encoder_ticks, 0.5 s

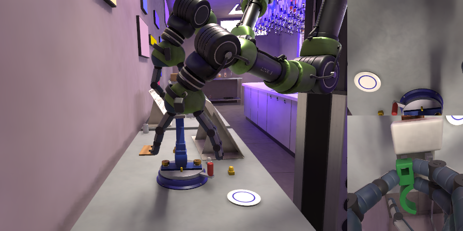R joints -42 41 71 -31 -89 -128, 592 171 335, -5 1 -100, -96 27 5, 11, tips 0 -14 145, 12 15 146, -12 15 146. L joints 16 16 93 28 -80 136, 601 321 233, 0 0 -100, 86 -50 0, 126, tips 0 75 145, 12 -74 147, -12 -74 147. Torso joints 842. Base. Camera 762 854 415, -24 -95 -18, -97 25 -4
1570,2512,2850,1697,1034,594,11,0,-14,145,12,15,146,-12,15,146,2234,2231,3103,2370,1137,3592,126,0,75,145,12,-74,147,-12,-74,147,842,0,0,2048

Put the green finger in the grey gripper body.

1570,2508,2846,1697,1042,597,1,0,10,133,12,-9,135,-12,-6,136,2234,2231,3103,2370,1137,3592,126,0,75,145,12,-74,147,-12,-74,147,842,0,0,2048
